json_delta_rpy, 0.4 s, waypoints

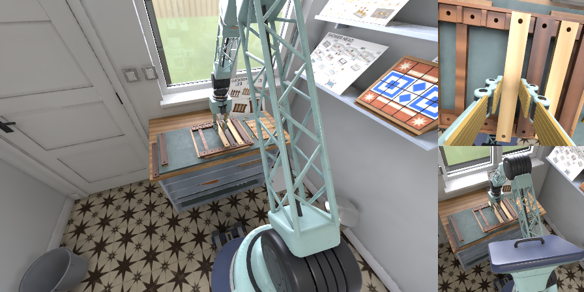R 776 -64 82, -3 0 -100, 0 -100 0, 35. Camera 56 185 749, 64 -21 -74, -32 -95 0

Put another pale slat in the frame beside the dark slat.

{"arm": {"position": {"x": 0.7, "y": -0.2, "z": -12.0}, "rotation": {"roll": -0.1, "pitch": -0.2, "yaw": 0.0}, "grip": 0.14}}
